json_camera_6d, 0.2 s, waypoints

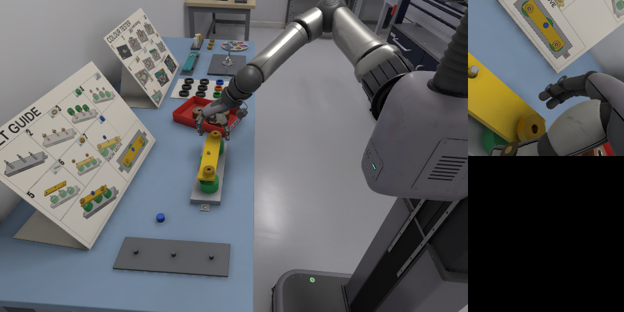R -63 -70 866, -2 76 65, -98 -13 12, 69, tips 30 -8 102, 20 74 106, 5 74 106, -8 34 55. Base. Camera 1396, 3 -77 -64
{"arm": {"position": [-0.063, -0.070, 0.866], "rotation": [-0.180, 0.634, -0.752, -0.983, -0.135, 0.121], "gripper": 0.069, "thumb": [0.030, -0.008, 0.102], "index": [0.020, 0.074, 0.106], "middle": [0.005, 0.074, 0.106], "ring": [-0.008, 0.034, 0.055]}, "base": [0.000, 0.000, 0.000]}

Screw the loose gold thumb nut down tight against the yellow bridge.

{"arm": {"position": [-0.064, -0.071, 0.869], "rotation": [-0.184, 0.631, -0.753, -0.983, -0.137, 0.126], "gripper": 0.060, "thumb": [0.017, 0.003, 0.105], "index": [0.020, 0.075, 0.105], "middle": [0.005, 0.074, 0.106], "ring": [-0.008, 0.034, 0.055]}, "base": [0.000, 0.000, 0.000]}
